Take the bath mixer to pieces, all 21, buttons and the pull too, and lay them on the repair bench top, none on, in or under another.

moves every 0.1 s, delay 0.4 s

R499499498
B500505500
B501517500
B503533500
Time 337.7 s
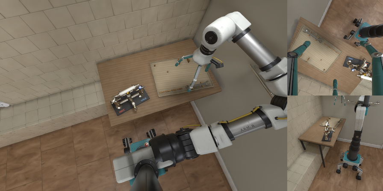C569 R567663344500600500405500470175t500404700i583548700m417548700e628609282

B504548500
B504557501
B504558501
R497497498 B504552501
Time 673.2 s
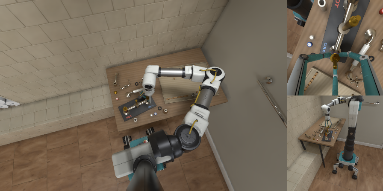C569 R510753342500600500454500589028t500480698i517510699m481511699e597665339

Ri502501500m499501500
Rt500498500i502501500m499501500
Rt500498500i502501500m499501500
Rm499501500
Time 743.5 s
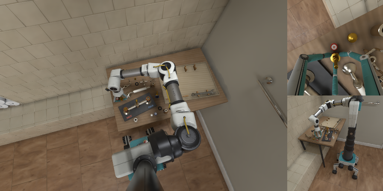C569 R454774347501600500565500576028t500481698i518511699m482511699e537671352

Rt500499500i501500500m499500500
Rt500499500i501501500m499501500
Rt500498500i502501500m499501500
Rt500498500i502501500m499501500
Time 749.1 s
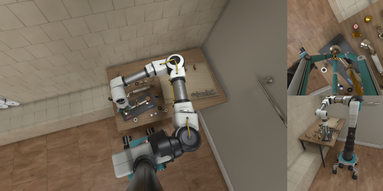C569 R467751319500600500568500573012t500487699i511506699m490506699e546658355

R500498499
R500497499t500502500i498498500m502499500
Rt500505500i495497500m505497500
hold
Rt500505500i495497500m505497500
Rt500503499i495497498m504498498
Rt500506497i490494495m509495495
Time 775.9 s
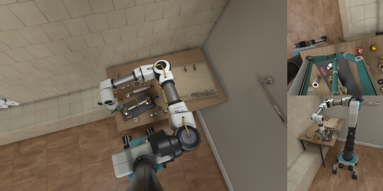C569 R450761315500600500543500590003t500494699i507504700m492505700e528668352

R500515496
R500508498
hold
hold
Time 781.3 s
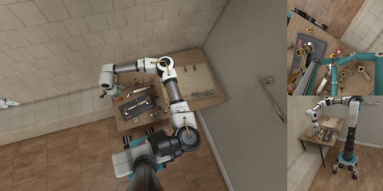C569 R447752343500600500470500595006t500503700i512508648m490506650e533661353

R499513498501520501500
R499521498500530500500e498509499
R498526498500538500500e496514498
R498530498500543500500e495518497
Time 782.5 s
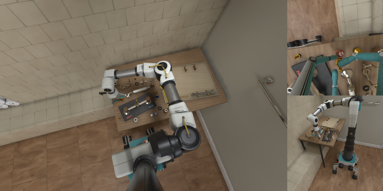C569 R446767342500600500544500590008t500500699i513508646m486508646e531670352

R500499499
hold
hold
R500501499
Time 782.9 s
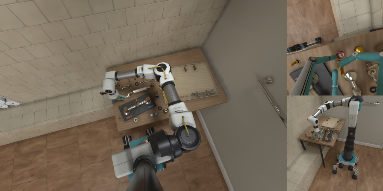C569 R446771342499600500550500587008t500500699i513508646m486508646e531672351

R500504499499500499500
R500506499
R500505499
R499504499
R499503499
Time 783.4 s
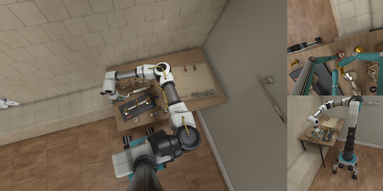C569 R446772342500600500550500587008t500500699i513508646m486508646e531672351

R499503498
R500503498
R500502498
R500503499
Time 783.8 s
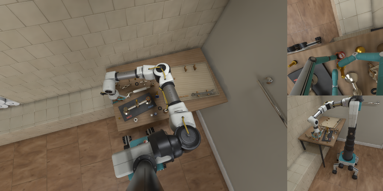C569 R446774342500600500550500587008t500500699i513508646m486508646e530673351

hold
R499499500t500500501
Rt500499501
hold
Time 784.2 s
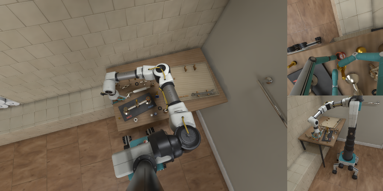C569 R446774342500600500550500587008t500500699i513508646m486508646e530674351

hold
hold
hold
hold
hold
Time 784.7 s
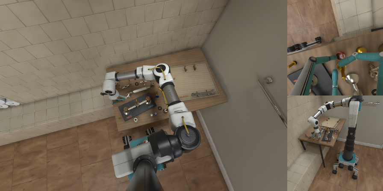C569 R446774342500600499550500587008t500500700i513508646m486508646e530674351

R500500498
R500500497
R500500495
R500500494
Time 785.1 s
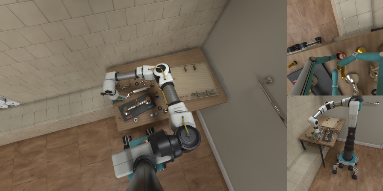C569 R446774342500600500550500587008t500500700i513508646m486508646e530674351

R501500493
R501500492
R501500492
R501501491
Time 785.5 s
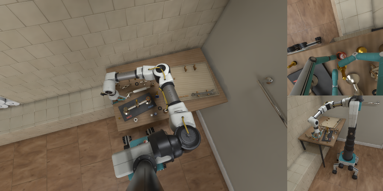C569 R446774341500600500550500587008t500500700i513508646m486508646e530674351

R500501491
R500501491
R501501491
R501500491
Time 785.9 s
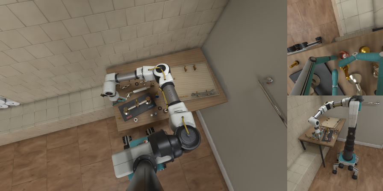C569 R447775339500600500550500587008t500500700i513508646m486508646e530674351

R501500492
R501500493
Rt500497501
hold
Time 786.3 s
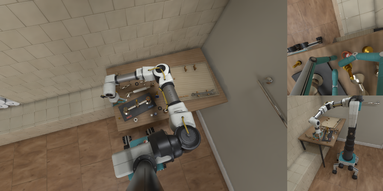C569 R447775336500600500550500587009t500502699i513508646m486508646e530674351

hold
Rt500496502
hold
hold
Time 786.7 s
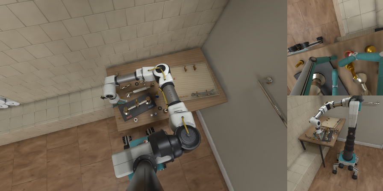C569 R447775335500600500550500587009t500501699i513508646m486508646e530674351

R499497500500503500500
R498495503501507500500
R497494508501515500500t500496501
R496494513501522500500t500500499
R495496516500525500500t500502499
R495498517500524500500t500503499
R496500515500517500500
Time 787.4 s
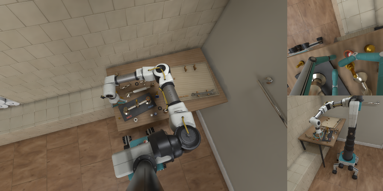C569 R447774336500600500556500583010t500497701i513508646m486508646e530674351

R497501511501511500500
R498502507
R498502504
R498503503
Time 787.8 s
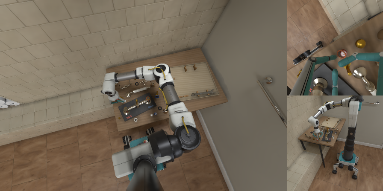C569 R446773341500600500576500565008t500500700i513508646m486508646e530674350

R499502502
R499502502
R499502502
hold
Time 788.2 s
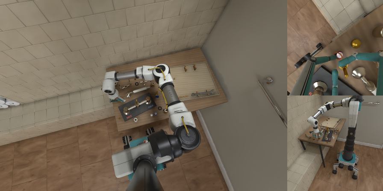C569 R445774344500600500579500562008t500501699i513508646m486508646e530675350

hold
hold
Rt500499501
hold
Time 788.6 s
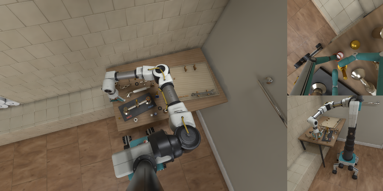C569 R445775345500600501579499562008t500501699i513508646m486508646e529675350

hold
R500500498500499500500
R500500496500498500500
R501500494500496500500t500498501
R501500491500495500500
R501500490500494500500
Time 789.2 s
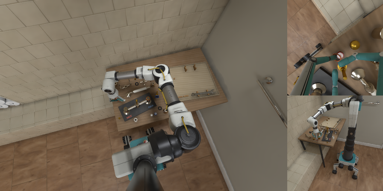C569 R445775345500600501578500562008t500501700i513508646m486508646e529675350

R501500489500493500500
R502500489500492500500
R502500489500492500500t500497501
R502500489500492500500
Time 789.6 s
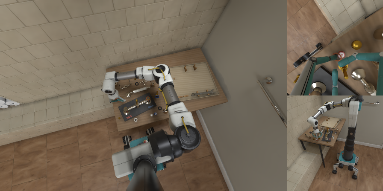C569 R445775343500600501575500566008t500501700i513508646m486508646e530675350

R501500490500492500500
R501500491500492500500
R501500492500493499500
R501500493500494499500t500497500
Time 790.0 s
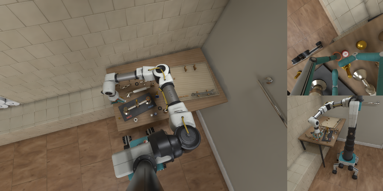C569 R446775340499600501569500572008t500500700i513508646m486508646e530675350

hold
hold
Rt500498501
hold
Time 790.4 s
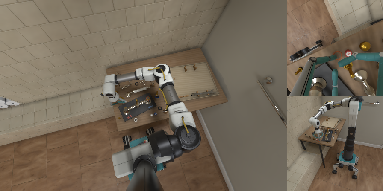C569 R446775338500600501563499578008t500500700i513508646m486508646e530675350

Rt500499501
hold
Rt500499501
R499498500
R499495501
R498488502
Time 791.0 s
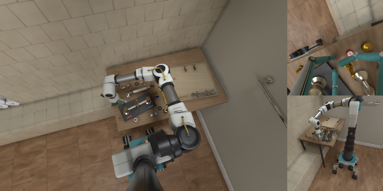C569 R446775337500600501562499579008t500500700i513508646m486508646e530675350

R498480503500501500500t500501500
R499469503500502500500
R500462504500503500500t500501499
R502455505500505500500
R504454506500506500500
R507459506500505500500
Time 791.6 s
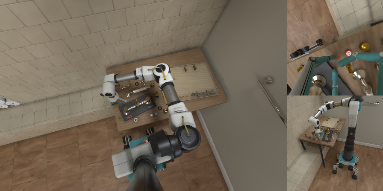C569 R446771338500600501562499579008t500499700i513508646m486508646e530672351

R508469505500504500500
R507481504
hold
hold
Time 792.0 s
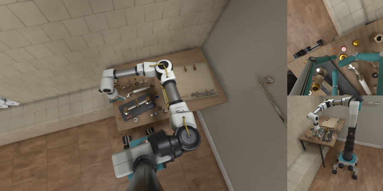C569 R447757340500600501566500575008t500500699i513508646m486508646e534664353

hold
hold
Rt500495502i502501505m498501505
Rt500472508i513507528m487508528
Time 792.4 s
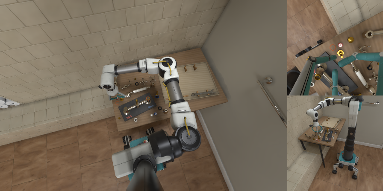C569 R449750341500600501568500573008t500500699i513508646m486508646e536662353

Rt500439507i539522548m461522548
Rt500426500i555532543m445532543
Rt500437492i546527522m454526522
Ri525514505m475515505
Ri513507500m488507500
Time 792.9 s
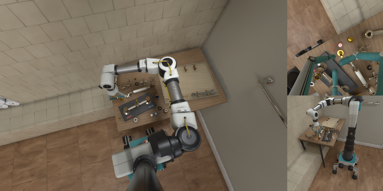C569 R449750341500600501568500573036t500480706i522513667m477513667e536662353

hold
hold
R503496502t500505500i494496500m505497500
R509492506499499499500t500511500i490494500m510494500
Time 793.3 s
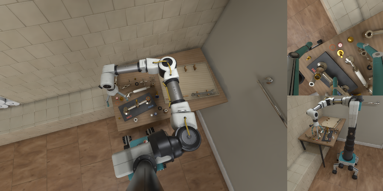C569 R449750341500600501568500573171t500405700i578545700m422545700e536662353

R520484514499498499500t500511500i491495500m509495500
R531478519499497500500t500511499i491495499m509495499
R540473522500497500500t500511500i491495500m509495500
R546470522500497500500t500512500i491495500m509495500
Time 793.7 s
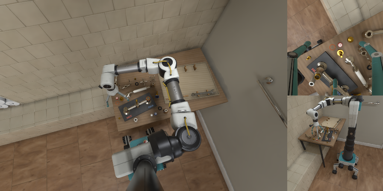C569 R450750342500600500568500573165t500410700i577544700m423544700e537661354

R549469519500496500500t500512500i490494500m510494500
R552469514500496499500t500511500i490495500m509495500
R553470508500496499500t500512500i490495500m509494500e556482492
R555471503500497499500t500512500i490494500m510494500
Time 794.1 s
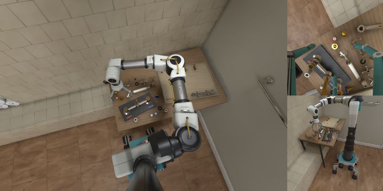C569 R462742349500600500565500576137t500426700i565537700m435537700e550657354

R556473496500496499500t500512500i490494500m510494500
R556477489499496499500t500512500i490494500m510495500
R556483482499496499500t500512500i490494500m510494500
R555489477499496499500t500512490i490494496m510494497
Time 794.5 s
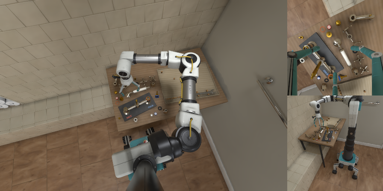C570 R479733354500600500562500579107t500442700i552530700m447530700e568652352

R550501473500496499500t500512478i490494485m510494487
R543514473500496500500t500512471i490494476m510494477
R530532478t500507482i490494474m510494473
R518544485t500504491i497498487m503499487e517517490
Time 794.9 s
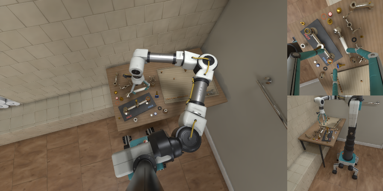C569 R498727350500600500558500581075t500458697i539522699m461522699e586649346

R508547492499499499500t500502497i498499492m502499491
R502542496i499500501m501500501
R500531498t500508496i491495494m510494493
R499521499t500501500i501500500m500500499
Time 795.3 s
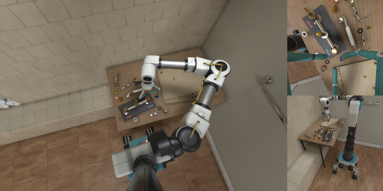C569 R509735343499600500555500583046t500470669i525514670m474515671e597653341

R499511499t500504498i495497496m506497495
R499505499t500495502i504502501m496503501
hold
hold
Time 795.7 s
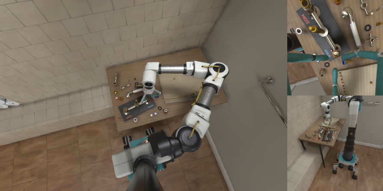C569 R511746341500600499555501584034t500476666i520512666m480512666e597657340

hold
Rm499500500
hold
hold
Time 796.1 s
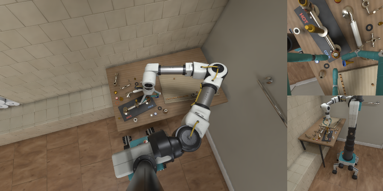C569 R511748341500600499555500584043t500472668i524514667m476514667e597657341

R500504499
R500511500
R500521500
R499528500501499500500
R499527500
R499522499
R500515499
